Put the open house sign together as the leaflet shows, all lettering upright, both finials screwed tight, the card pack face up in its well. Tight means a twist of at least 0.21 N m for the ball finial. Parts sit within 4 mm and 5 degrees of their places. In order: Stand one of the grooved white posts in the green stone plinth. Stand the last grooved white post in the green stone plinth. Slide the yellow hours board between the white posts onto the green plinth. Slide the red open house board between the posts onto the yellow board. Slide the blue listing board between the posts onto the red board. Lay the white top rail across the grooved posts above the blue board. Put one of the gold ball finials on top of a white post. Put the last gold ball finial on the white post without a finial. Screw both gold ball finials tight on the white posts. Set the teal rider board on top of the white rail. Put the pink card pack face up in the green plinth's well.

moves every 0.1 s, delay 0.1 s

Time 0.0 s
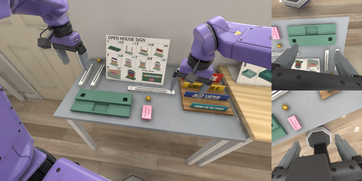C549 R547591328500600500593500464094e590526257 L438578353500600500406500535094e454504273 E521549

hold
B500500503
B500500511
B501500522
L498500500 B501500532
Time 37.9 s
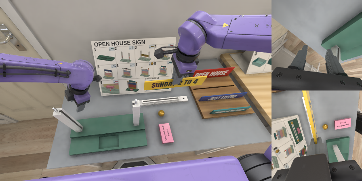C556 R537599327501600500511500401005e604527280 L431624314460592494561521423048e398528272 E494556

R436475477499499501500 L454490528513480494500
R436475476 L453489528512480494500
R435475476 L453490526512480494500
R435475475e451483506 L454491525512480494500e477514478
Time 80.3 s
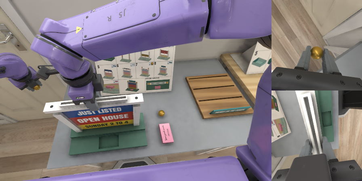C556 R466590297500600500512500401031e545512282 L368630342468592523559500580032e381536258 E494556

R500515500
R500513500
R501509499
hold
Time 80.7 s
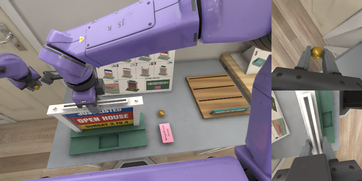C556 R466595297500600500512500401031e545513284 L368630342469592523559500580032e381536257 E494556

hold
R500501500
hold
hold
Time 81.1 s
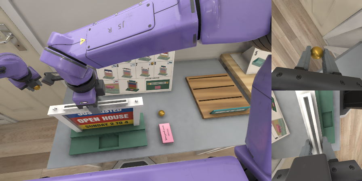C556 R466595297500600500512500401031e544513284 L368630342468592523559500580032e381536258 E494556

R501501500500500500523
hold
hold
hold
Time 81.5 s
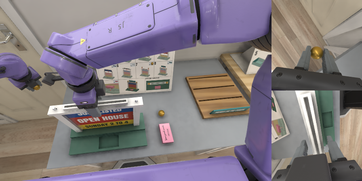C556 R466596297500600500512500401054e544514284 L368630342468592523559500580032e381536258 E494556

R500495499
R500488499
R502479502
R507472506500498500500e510493493
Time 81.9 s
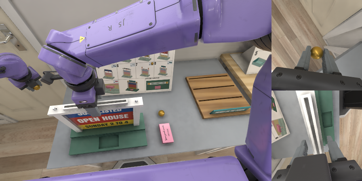C556 R466594296500600500512500401054e545513284 L368630342468592523559500580032e381536257 E494556

R517471515500494500500e519493495
R530476527500489500500e528496500
R541485536500485500500e536500507
R548494542500482500500e540504510
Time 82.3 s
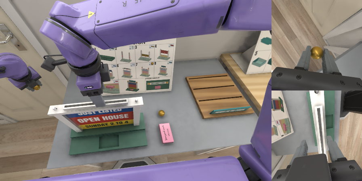C556 R472585302500600500520500402054e550511283 L368630342469592523559500580032e381536258 E494556

R550505542500481500500e540507512
R550518539500480500500
R548529535500480499500
R547537531500480499500
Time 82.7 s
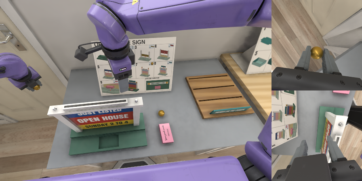C556 R488587316499600500541500409054e564513286 L368630342469592523559500580032e381536257 E494556

R545542529500480499500
R544543528500480500500
R544543529501480500500
R545541530501479500500e525519509
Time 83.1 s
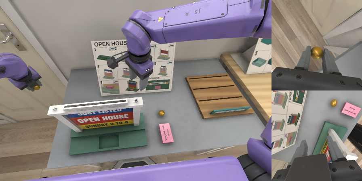C556 R503601326500600499561500421054e575519292 L368630342469592523559500580032e381536257 E494556

R545541530500479500500
R545539531500478499500
R543537531500479499500
R541534529501480499500
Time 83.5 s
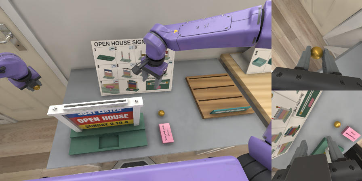C556 R518614336500600499579500438054e583526295 L368630342469592523559500580032e381536257 E494556

R534529524501484500500
R525521518501488500500
R516513511500492500500
hold
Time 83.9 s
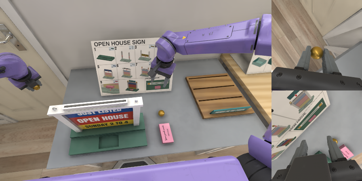C556 R528623344500600500588500453054e588533297 L368630342468592523559500580032e381536257 E494556

R503502502
hold
hold
B499500500
B491500500
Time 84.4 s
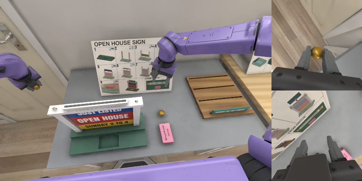C556 R530624345500600500590500456054e589534298 L368630342468592523559500580032e381536257 E494556

B476500500
B461500501
B452500501
B450500501
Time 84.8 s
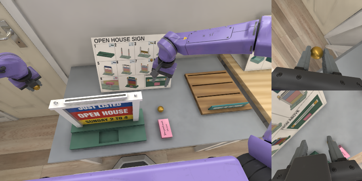C556 R530624345500600499590500455054e589533296 L368630341469592522559501580032e381536256 E494556

B454500501
B465500501
B481500500
R500502503
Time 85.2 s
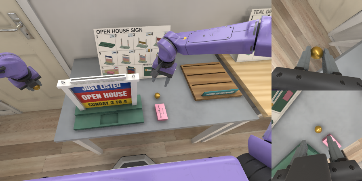C556 R529624346500600500590500456054e589534299 L368629343468592524559500580032e381536259 E494556

hold
hold
hold
hold
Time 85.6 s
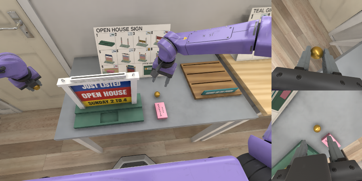C556 R530624345500600499590500455054e589534297 L368630342469592523559500580032e381536257 E494556

hold
hold
R500502501
R500508500
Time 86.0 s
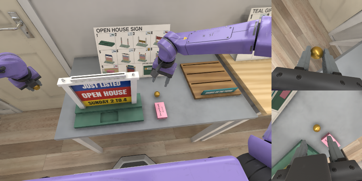C556 R530624345500600500590500455054e589534298 L368630342468592523559500580032e381536257 E494556

R500518499
R501532500
R501541501
R501539501
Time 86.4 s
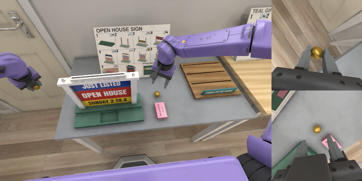C556 R530629345500600500590500455054e589536300 L368630342468592523559500580032e381536258 E494556

R500529500
R500516499501500500500
R500507499
hold
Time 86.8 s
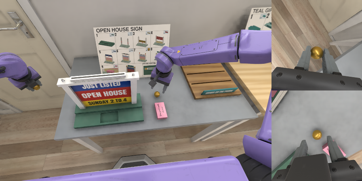C556 R530640345500600500590500455054e587541303 L368630342468592523559500580032e381536257 E494556

hold
hold
R500506500
R500512499
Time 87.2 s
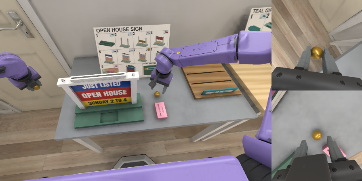C556 R530640345500600500590500455054e587541303 L368630342468592523559500580032e381536257 E494556

R500521499
R501526499
R500524500
R500519499
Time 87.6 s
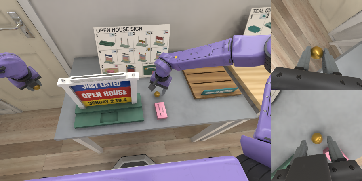C556 R530647345500600500590500456054e586544305 L368630342468592523559500580032e381536257 E494556

R500513500
R501510499
hold
R500503500
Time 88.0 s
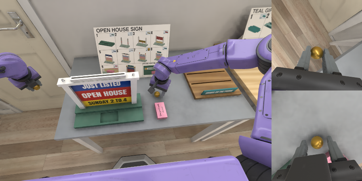C556 R530652345500600500590500456054e585547307 L368630342468592523559500580032e381536257 E494556

hold
R500500500500500500460
R500500500500500500460
R500500500500500500460
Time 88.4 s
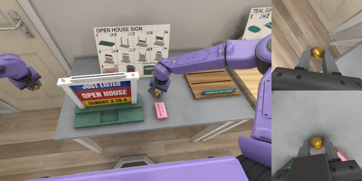C556 R530652345500600500590500456031e585547307 L368630342468592523559500580032e381536257 E494556

hold
R500499500
R500494500
R500487500
R500477499
R500471499
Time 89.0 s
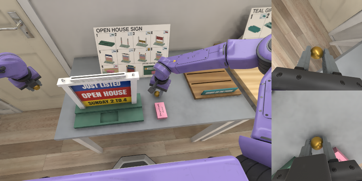C556 R530651345500600500590500455031e585546306 L368630342468592523559500580032e381536257 E494556

R500473499
R500479500e501488494
Re499491496
hold
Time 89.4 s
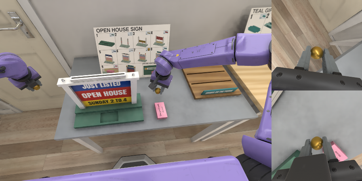C556 R530642345500600500590500455031e587542304 L368630342468592523559500580032e381536258 E494556

hold
R500499500
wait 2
R498491498500499500500 L506494498
R495480496500496500500 L513488495
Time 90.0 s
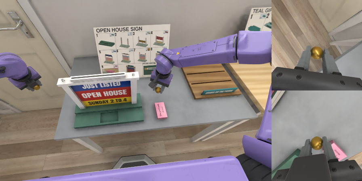C556 R530641345500600500590500456031e586541303 L368630342468592523559500580032e381536257 E494556

R489463493500492500500 L526477491
R485449490500489500500 L536468487
R482439489500487500500 L544461484
R481435488500486500500 L546457482e515473482
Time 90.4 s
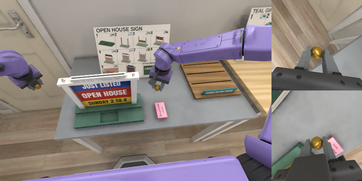C556 R527631343500600500593500462031e587536300 L375624340468592524559500580032e383531255 E494556

R481433488499485500500 L547456481e516473480
R482432488499484500500 L546455481e517474480
R482433489499484500500 L546454482e519474481
R480434488500484500500 L546454482e521476481
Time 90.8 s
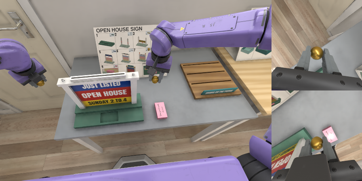C556 R521609340500600500598500478031e586528295 L390609334468592524559500580032e388522248 E494556

R471440487500486500500 L548455483e517481483
R461446485500487500500 L549456483e508491487
R454454484500489500500 L550457485e503496493
R452463485500490500500 L550459486e503496497
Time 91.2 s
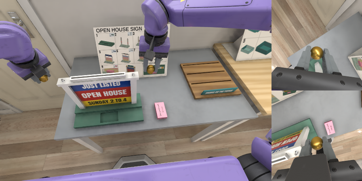C556 R512589336500600500600500495031e581520290 L406594329468592524559500580032e393515243 E494556

R460478487500492500500 L549463487e509493501
R471493491500494500500 L546469488e512491502
R484506494 L537482491e510494505
R493513498 L527495494e505498507
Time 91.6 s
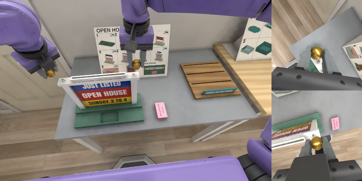C556 R498580331501600500600499505031e571517290 L422582324468592524559500580032e396513242 E494556

R498512499 L515507497e499503509
R499508500 L507512498e494507509
L502511499e491508508
Le492508506
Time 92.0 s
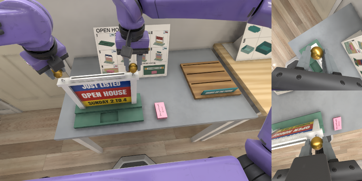C556 R496583330500600500600500506031e570518291 L429582323468592523559500581032e397513244 E494556

L501503500
hold
L500500500
hold
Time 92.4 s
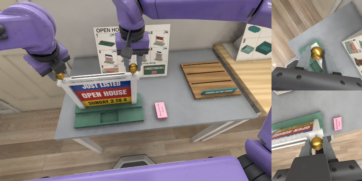C556 R496584330500600500600500506031e570518291 L429584323469592523559500580032e395515246 E494556

hold
hold
R500503500499500500500 L500502500
R501506500 L500505499e493506504
R501508500 L500507499e490509506
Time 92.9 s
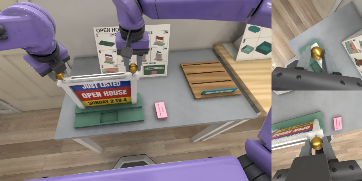C556 R496584330500600500600500506031e570518292 L429584323468592523559500580032e395515246 E494556

R500509500499500500500 L500508499500501499500e489511506
R500508500 L500507500e491510506
R500507500 L500507500e492509506
R500507500 L500506500500500500500e493509506
